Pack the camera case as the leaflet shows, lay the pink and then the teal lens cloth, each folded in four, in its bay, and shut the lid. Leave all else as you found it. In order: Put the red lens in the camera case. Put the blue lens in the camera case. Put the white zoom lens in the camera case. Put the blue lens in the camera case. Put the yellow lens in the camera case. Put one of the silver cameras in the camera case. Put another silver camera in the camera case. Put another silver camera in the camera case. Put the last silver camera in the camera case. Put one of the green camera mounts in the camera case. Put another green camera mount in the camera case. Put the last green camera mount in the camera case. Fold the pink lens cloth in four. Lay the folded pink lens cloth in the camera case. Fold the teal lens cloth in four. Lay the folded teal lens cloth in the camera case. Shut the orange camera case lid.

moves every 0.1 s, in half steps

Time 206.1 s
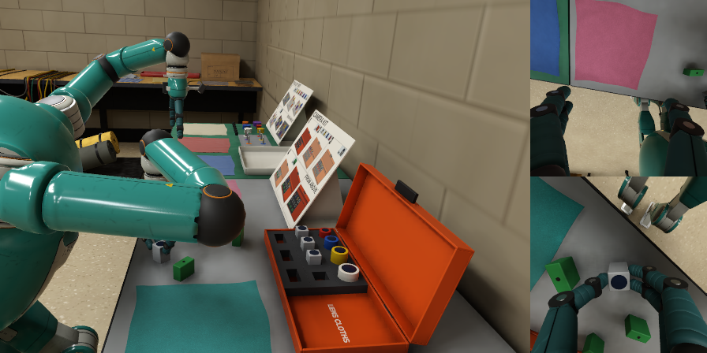C520 R447617459499600500423499564025t500479645i512521646m488521646e484567395 L440570552500600500526500403126t500575645i512426647m488426647e378535586

R500494500
R500494500
hold
hold
hold
R500494500
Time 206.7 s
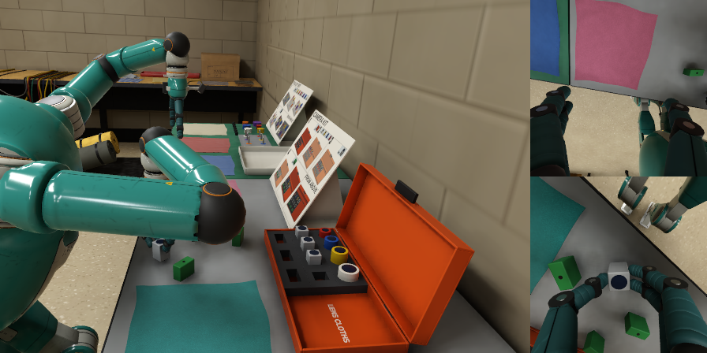C520 R447616459499600500423499564025t500479645i512521646m488521646e484566395 L440570552500600500526500403126t500575645i512426647m488426647e378535586

R500488500
R500482500
R500478500
R502470501
R504464501
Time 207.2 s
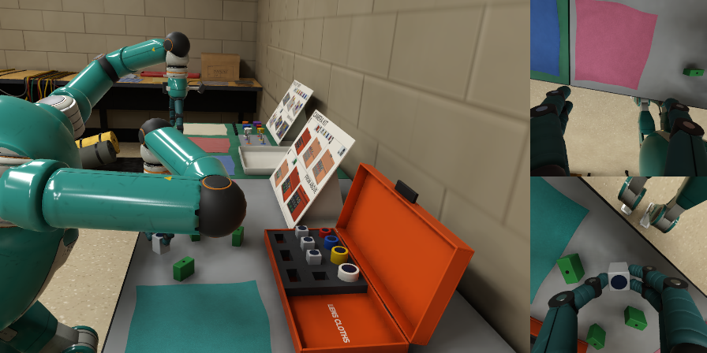C520 R447610459500600500423499564025t500479645i512521646m488521646e484563395 L440570552500600500526500403126t500575645i512426647m488426647e378535586

R512464498498502499500
R522468494498506499500
R540478490500510500500
R558490489500514500500
R568496486500516500500
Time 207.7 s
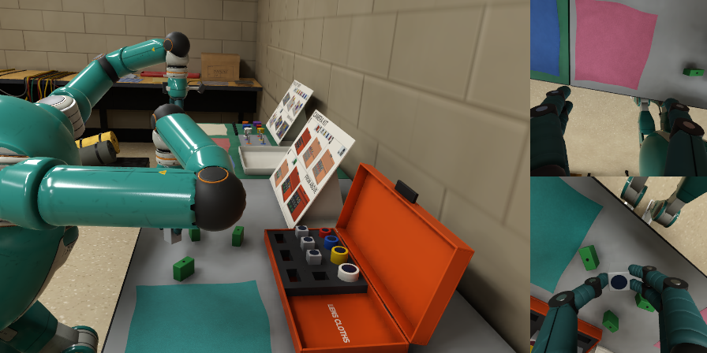C520 R456603457500600500428500570025t500479645i512521646m488521646e484559390 L440570552500600500526500403126t500575645i512426647m488426647e378535586

R571500485501518498500
R571500485501518498500
R569500485500516500500e494492465
R571500485500516500500
R571500485499518497500
